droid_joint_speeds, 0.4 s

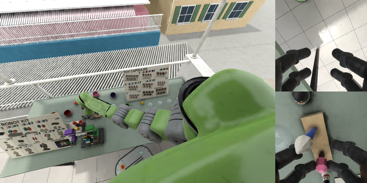R joints -29 31 16 38 158 92 34, 569 99 47, 8 14 -99, -84 54 1, 31, tips 18 -24 147, 18 23 146, -18 15 144, -18 -14 144. L joints 61 -25 64 69 127 138 14, 258 519 141, 0 0 -100, -62 78 0, 32, tips 18 24 147, 18 -24 147, -18 -24 146, -18 24 147. Torso joints 827. Base. Camera 94 -37 843, 48 -32 -82, -55 -84 0

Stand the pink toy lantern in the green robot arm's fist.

[0.00, -0.03, 0.02, 0.03, -0.01, 0.02, -0.01, 0.75, 0.000, 0.000, 0.000, 0.000, 0.000, 0.000, 0.000, 0.000, 0.000, 0.000, 0.000, 0.000, 0.00, 0.00, 0.00, 0.00, 0.00, 0.00, 0.00, 0.75, 0.000, 0.000, 0.000, 0.000, 0.000, 0.000, 0.000, 0.000, 0.000, 0.000, 0.000, 0.000, 0.000, 0.000, 0.000, 0.000]
